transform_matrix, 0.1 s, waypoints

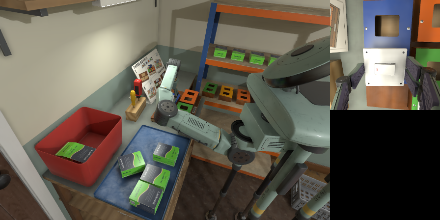R 528 -491 116, 5 -15 -99, -94 32 -10, 74. Base. Camera 588 548 788, -3 -80 -60, -100 -1 6
matrix: -0.335 -0.941 0.050 0.528 -0.934 0.324 -0.149 -0.491 0.124 -0.097 -0.988 0.116; gripper: 0.074
base: 0.000 0.000 0.000

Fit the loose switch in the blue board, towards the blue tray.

matrix: -0.333 -0.942 0.050 0.527 -0.935 0.322 -0.149 -0.491 0.124 -0.096 -0.988 0.110; gripper: 0.065
